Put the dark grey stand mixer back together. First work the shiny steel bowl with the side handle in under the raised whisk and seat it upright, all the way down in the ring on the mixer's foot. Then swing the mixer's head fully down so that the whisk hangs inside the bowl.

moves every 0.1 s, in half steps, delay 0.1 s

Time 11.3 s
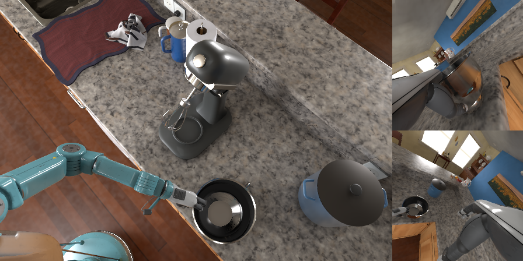C568 R462617222500600500600500497096t515488623i521606624m504606625e409614173 L507756282539591484410541515015t515467625i521435626m504439626e399726319

Lt500494500m500506500
Lt500494500m500505500
Lt500498500m500506500
L500496500t501492497i499507498m500502499
L500492500t502481492i499515495m500505496
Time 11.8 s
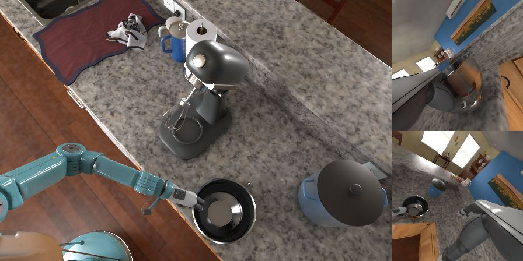C568 R462617222500600500600500497096t515488623i521606624m504606625e409614173 L507756282539591484410541515006t515462625i521437626m504446626e399726319

L502486501t504470485i499520492m500509494
L504474501t504469484i499514494m501510494
L504462500t504469484i499508497m501511494
L503454499m501510495
L500454500500500494500
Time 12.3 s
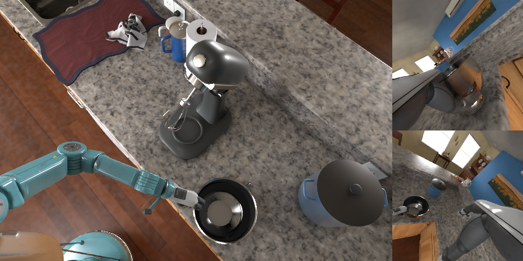C568 R462617222500600500600500497096t515488623i521606624m504606625e409614173 L507752282537592485409539515000t515460624i520448622m504447625e400724320

L499460502t504469485
L499472502498500493500
L499484502498500493500
Lt504468484
hold
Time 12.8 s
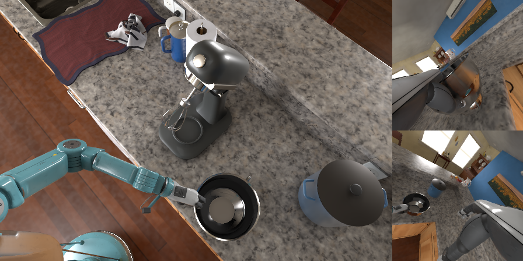C568 R462617222500600500600500497096t515488623i521606624m504606625e409614173 L507746283538591484410541515000t515460624i520447623m504448625e401723322

L500496500500500494500
hold
hold
L486496503498494495500i500507498
L471496508498488495500
